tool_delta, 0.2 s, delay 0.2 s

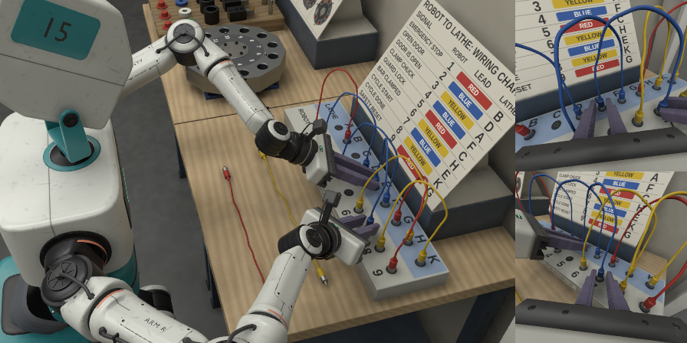R 230 904 777, 61 50 62, 71 0 -70, 24. L 258 903 912, 88 48 1, 1 0 -100, 23. Base. Camera 973, 0 69 72, 100 0 0

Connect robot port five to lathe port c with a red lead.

R506499464 L498500451 B500500500
